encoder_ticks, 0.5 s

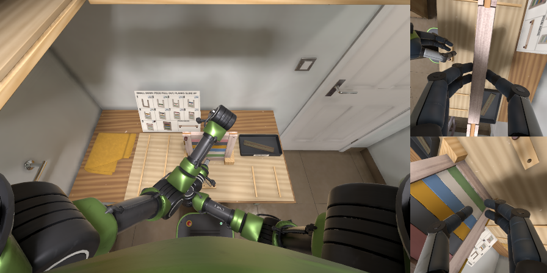R joints -64 -7 89 -74 -87 -67, 400 9 188, 58 -10 -81, -66 54 -53, 20, tips 0 -19 146, 12 18 147, -12 18 147. L joints -38 16 98 -29 -88 -152, 513 -23 330, -5 19 -98, 100 1 -5, 16, tips 0 17 145, 12 -16 145, -12 -16 145. Torso joints 834. Base. Head 0 60. Camera 98 -1 1042, 49 0 -87, 0 -100 0
1324,1966,3059,1207,1056,1283,20,0,-19,146,12,18,147,-12,18,147,1621,2235,3161,1715,1043,317,16,0,17,145,12,-16,145,-12,-16,145,834,0,0,2048,2048,2734

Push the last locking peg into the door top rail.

1488,1960,3056,1558,990,1251,20,0,-19,145,12,18,147,-12,17,146,1622,2233,3159,1715,1045,317,1,0,-3,136,12,0,139,-12,-3,140,833,0,0,2048,2049,2734
